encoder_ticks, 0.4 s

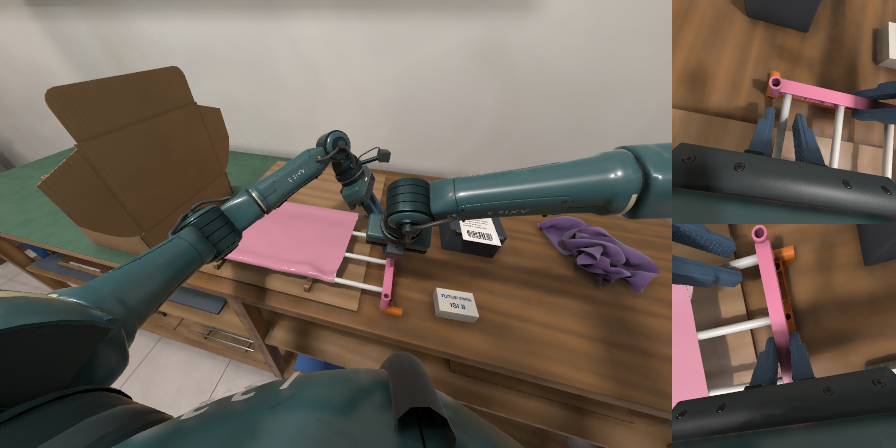R joints 105 15 -112 106 -107 70 96, 468 -12 51, 42 0 -91, 0 -100 0, 15. L joints 64 18 -50 69 -98 85 -51, 569 30 59, 0 -58 -81, -100 1 -1, 23. Torso joints 256. Base. Head 15 42. Camera 110 22 431, 72 19 -67, 26 -97 0
3244,2219,776,3259,835,2846,3142,15,2777,2251,1482,2827,934,3014,1462,23,256,0,0,2048,2219,2525

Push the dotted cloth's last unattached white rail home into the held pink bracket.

3244,2221,777,3261,834,2843,3143,0,2782,2253,1484,2830,938,3020,1464,24,256,0,0,2048,2219,2524
